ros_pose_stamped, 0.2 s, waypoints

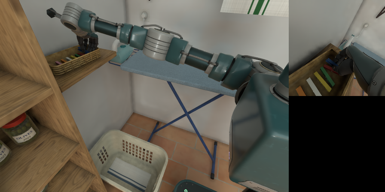R 800 -216 1040, 32 -3 -95, 21 -97 10, 8, tips 14 33 124, 21 57 126, 3 56 126, -12 51 121, -27 53 109. Camera 221 311 1320, 33 -70 -63, -91 -42 0
pose: {position: {x: 0.8003, y: -0.2158, z: 1.0399}, orientation: {x: 0.980, y: 0.111, z: 0.161, w: 0.032}}
gripper: {position: 0.0083}
thumb: {thumb_x: 0.0144, thumb_y: 0.0335, thumb_z: 0.1245}
index: {index_x: 0.0215, index_y: 0.0573, index_z: 0.1256}
middle: {middle_x: 0.0033, middle_y: 0.0563, middle_z: 0.1262}
ring: {ring_x: -0.0124, ring_y: 0.0506, ring_z: 0.1207}
little: {little_x: -0.0273, little_y: 0.0526, little_z: 0.1089}

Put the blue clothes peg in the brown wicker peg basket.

pose: {position: {x: 0.8003, y: -0.2159, z: 1.0400}, orientation: {x: 0.980, y: 0.111, z: 0.161, w: 0.032}}
gripper: {position: 0.0124}
thumb: {thumb_x: 0.0144, thumb_y: 0.0323, thumb_z: 0.1244}
index: {index_x: 0.0215, index_y: 0.0604, index_z: 0.1256}
middle: {middle_x: 0.0033, middle_y: 0.0588, middle_z: 0.1257}
ring: {ring_x: -0.0124, ring_y: 0.0541, ring_z: 0.1207}
little: {little_x: -0.0273, little_y: 0.0562, little_z: 0.1089}
